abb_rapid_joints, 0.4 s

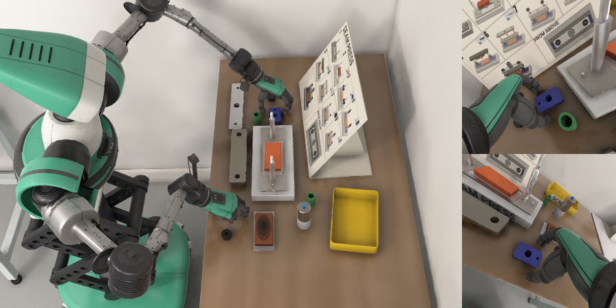R joints 104 47 -115 128 -142 66 -79, 451 -76 819, 0 12 -99, 100 -1 0, 68, tips 15 5 125, 24 88 126, 6 88 126, -10 40 66, -21 39 59. L joints -50 121 32 95 81 -22 45, 588 334 819, 0 -12 -99, -100 1 0, 60, tips 15 -9 124, 24 -84 126, 7 -85 126, -10 -41 66, -21 -39 59. Torso joints 205. Base. Camera 627 -962 2227, -10 61 -78, 99 5 -9
T_ROB_R: MoveAbsJ [103.7,46.8,-114.7,128.2,-141.8,65.6,-79.2], vmax, fine, tool0;
T_ROB_R: g_MoveTo 68.0;
T_ROB_R: Set_thumb [15.1,5.0,124.5];
T_ROB_R: Set_index [24.1,87.9,125.7];
T_ROB_R: Set_middle [6.3,88.1,125.6];
T_ROB_R: Set_ring [-9.9,40.0,66.1];
T_ROB_R: Set_little [-21.4,38.6,59.3];
T_ROB_L: MoveAbsJ [-50.3,121.5,31.6,94.8,81.3,-22.2,44.7], vmax, fine, tool0;
T_ROB_L: g_MoveTo 60.5;
T_ROB_L: Set_thumb [15.0,-9.2,124.5];
T_ROB_L: Set_index [23.7,-84.4,125.7];
T_ROB_L: Set_middle [6.5,-85.0,125.6];
T_ROB_L: Set_ring [-9.9,-40.7,65.9];
T_ROB_L: Set_little [-21.0,-39.3,59.3];
Set_torso [204.9];
Set_base [0.0,0.0,0.0];

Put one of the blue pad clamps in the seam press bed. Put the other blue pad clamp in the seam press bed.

T_ROB_R: MoveAbsJ [103.5,46.7,-114.8,128.4,-142.2,65.8,-78.8], vmax, fine, tool0;
T_ROB_R: g_MoveTo 44.9;
T_ROB_R: Set_thumb [15.1,16.0,124.5];
T_ROB_R: Set_index [24.1,76.0,125.7];
T_ROB_R: Set_middle [6.3,74.9,125.6];
T_ROB_R: Set_ring [-9.9,40.0,66.2];
T_ROB_R: Set_little [-21.1,38.6,59.3];
T_ROB_L: MoveAbsJ [-50.8,121.8,31.7,94.4,81.3,-21.8,44.7], vmax, fine, tool0;
T_ROB_L: g_MoveTo 36.7;
T_ROB_L: Set_thumb [15.1,-22.1,124.5];
T_ROB_L: Set_index [23.7,-72.5,125.8];
T_ROB_L: Set_middle [6.5,-71.8,125.7];
T_ROB_L: Set_little [-21.6,-39.3,59.5];
